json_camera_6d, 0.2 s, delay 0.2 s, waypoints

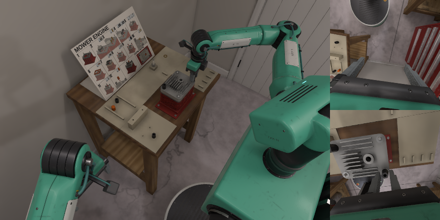R 136 -157 1088, -4 55 83, 54 -69 48, 24. L -200 209 622, -4 55 83, -57 67 -47, 110. Base. Camera 971, 4 -55 -83
{"right": {"position": [0.136, -0.157, 1.088], "rotation": [-0.840, -0.471, 0.269, 0.540, -0.688, 0.484], "gripper": 0.024}, "left": {"position": [-0.200, 0.209, 0.622], "rotation": [0.817, 0.497, -0.291, -0.575, 0.667, -0.474], "gripper": 0.110}, "base": [0.000, 0.000, 0.000]}

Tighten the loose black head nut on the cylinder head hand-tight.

{"right": {"position": [0.136, -0.157, 1.088], "rotation": [-0.934, 0.270, -0.235, -0.355, -0.786, 0.506], "gripper": 0.024}, "left": {"position": [-0.201, 0.209, 0.622], "rotation": [0.817, 0.498, -0.290, -0.575, 0.667, -0.474], "gripper": 0.110}, "base": [0.001, 0.000, 0.000]}
